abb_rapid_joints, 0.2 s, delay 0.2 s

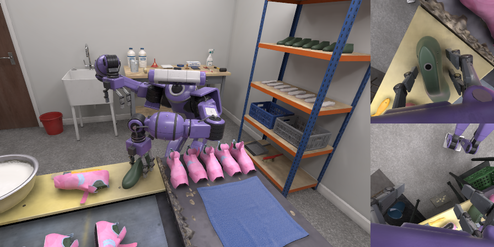R joints 129 103 -52 125 -55 111 -119, 412 -263 214, 0 0 -100, 0 100 0, 128. L joints 121 60 -72 97 95 -93 67, 620 66 22, 0 0 -100, -4 100 0, 79. Torso joints 269. Camera 1222 578 663, -81 -38 -45, -45 89 5
T_ROB_R: MoveAbsJ [128.7,103.3,-51.8,125.1,-54.6,110.7,-118.9], vmax, fine, tool0;
T_ROB_R: g_MoveTo 127.9;
T_ROB_L: MoveAbsJ [121.1,59.8,-71.7,97.4,95.3,-93.4,67.3], vmax, fine, tool0;
T_ROB_L: g_MoveTo 78.5;
Set_torso [269.1];

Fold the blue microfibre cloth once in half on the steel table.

T_ROB_R: g_MoveTo 128.0;
T_ROB_L: MoveAbsJ [121.9,60.0,-71.2,97.3,96.0,-94.3,67.9], vmax, fine, tool0;
T_ROB_L: g_MoveTo 80.0;
